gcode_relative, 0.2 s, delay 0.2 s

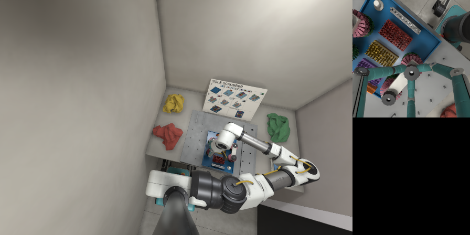R 265 -213 913, 0 0 -100, -3 100 0, 21, tips 0 -17 198, 15 9 198, -14 8 198. Base. Camera 43 1 1913, 40 7 -92, 16 -99 0

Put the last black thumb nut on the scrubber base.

G91 G1 X0.0 Y0.0 Z0.0 A0.0 B0.0 C0.0 S6.0
